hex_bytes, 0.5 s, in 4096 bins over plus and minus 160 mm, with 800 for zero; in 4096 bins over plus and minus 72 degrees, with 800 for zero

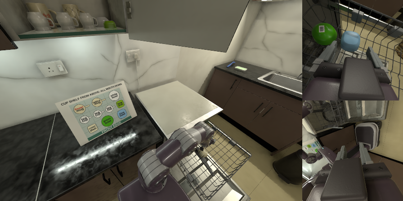R 502 617 -261, -34 71 61, 35 70 -62, 42. L 515 841 490, 59 61 53, 67 0 -74, 94. Base. Head 60 40. Camera 1489, 0 64 77, 100 0 0

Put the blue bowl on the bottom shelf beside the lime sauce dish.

8008008008008008008DF81F7DC8A37EB7FE813000800800800800800
